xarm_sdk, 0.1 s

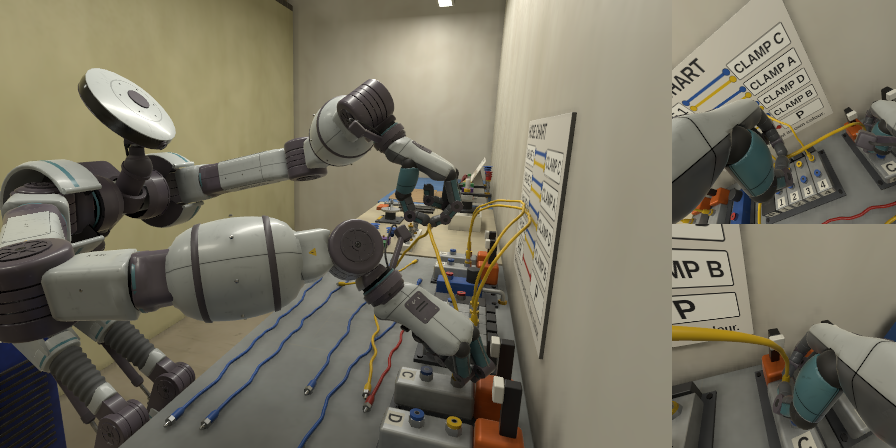R 1030 -288 72, 28 38 -88, 81 -58 1, 0, tips 26 43 134, 27 71 135, 9 55 78. L 958 -117 261, 8 2 -100, -99 -7 -8, 0, tips 25 -48 134, 28 -66 137, 9 -56 79. Base. Camera 1027 -892 433, -30 93 -22, 95 32 1
right.set_servo_cartesian([1030.5, -287.8, 72.0, 179.5, -27.8, 54.8])
right.set_gripper_position(0)
right.move_thumb(25.9, 43.3, 133.6)
right.move_index(27.3, 70.9, 135.2)
right.move_middle(8.9, 55.5, 78.3)
left.set_servo_cartesian([958.3, -116.7, 261.2, -175.2, 0.6, -85.9])
left.set_gripper_position(0)
left.move_thumb(24.6, -47.7, 134.2)
left.move_index(27.9, -66.2, 136.8)
left.move_middle(8.8, -56.1, 78.7)
base.move(0.0, 0.0, 0.0)

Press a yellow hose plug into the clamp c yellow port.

right.set_servo_cartesian([1030.6, -286.4, 65.0, 179.9, -27.5, 54.6])
right.move_thumb(27.0, 58.4, 126.6)
right.move_index(30.0, 56.0, 127.6)
right.move_middle(9.0, 54.7, 79.0)
left.set_servo_cartesian([960.0, -117.1, 260.0, -175.3, 0.7, -85.9])
left.move_thumb(25.3, -56.0, 129.9)
left.move_index(29.4, -57.3, 131.4)
left.move_middle(8.8, -55.3, 79.3)
